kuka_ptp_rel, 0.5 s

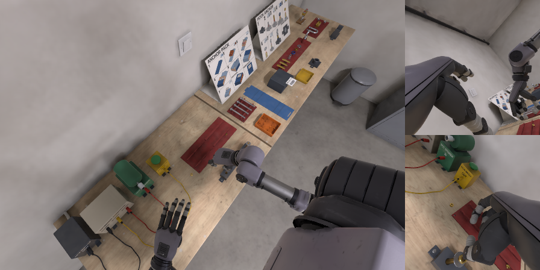R joints -33 15 118 19 -48 -11, 294 -301 929, 0 0 -100, 96 27 0, 12, tips 15 27 108, 23 65 110, 5 43 74, -11 40 66, -27 37 59. L joints -28 -10 116 94 -75 -95, 275 -42 1079, 31 -85 -43, -15 40 -91, 96, tips 15 12 123, 26 -105 124, 5 -106 125, -16 -106 122, -40 -102 103. Torso joints 661. Base. Head -52 63. Camera 199 -50 1754, 28 -36 -89, -78 -62 0

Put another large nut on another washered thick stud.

R: PTP_REL {A1 16.07, A2 -11.08, A3 -13.62, A4 2.41, A5 -7.27, A6 -20.37}
L: PTP_REL {A1 -0.10, A2 -0.14, A3 -0.01, A4 -0.07, A5 -0.08, A6 -0.07}
